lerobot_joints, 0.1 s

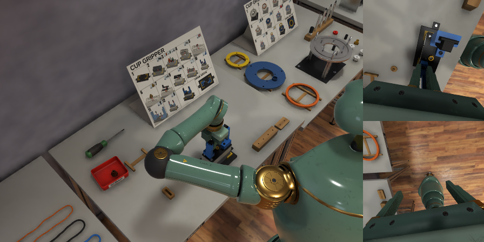R joints 143 84 -113 131 -119 129 -128, 330 -359 233, 0 0 -100, -77 -64 0, 110. L joints 108 67 -102 125 -121 103 -33, 398 291 123, 0 0 -100, -85 -52 0, 15. Torso joints 306. Base. Camera -325 598 1184, 62 -17 -76, -26 -97 0
{"right_j1.pos": 142.8, "right_j2.pos": 83.9, "right_j3.pos": -113.0, "right_j4.pos": 131.1, "right_j5.pos": -118.8, "right_j6.pos": 129.2, "right_j7.pos": -128.3, "right_grip.pos": 100, "left_j1.pos": 108.2, "left_j2.pos": 67.1, "left_j3.pos": -101.9, "left_j4.pos": 125.3, "left_j5.pos": -121.1, "left_j6.pos": 103.2, "left_j7.pos": -33.0, "left_grip.pos": 13, "t1.pos": 305.8, "forward.pos": 0.0, "left.pos": 0.0, "turn_left.pos": 0.0}

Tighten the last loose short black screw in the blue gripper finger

{"right_j1.pos": 142.7, "right_j2.pos": 83.9, "right_j3.pos": -113.1, "right_j4.pos": 131.1, "right_j5.pos": -118.8, "right_j6.pos": 129.0, "right_j7.pos": -128.2, "right_grip.pos": 100, "left_j1.pos": 105.7, "left_j2.pos": 67.1, "left_j3.pos": -99.2, "left_j4.pos": 125.1, "left_j5.pos": -122.2, "left_j6.pos": 104.6, "left_j7.pos": -7.1, "left_grip.pos": 21, "t1.pos": 306.1, "forward.pos": -0.1, "left.pos": 0.0, "turn_left.pos": 0.0}
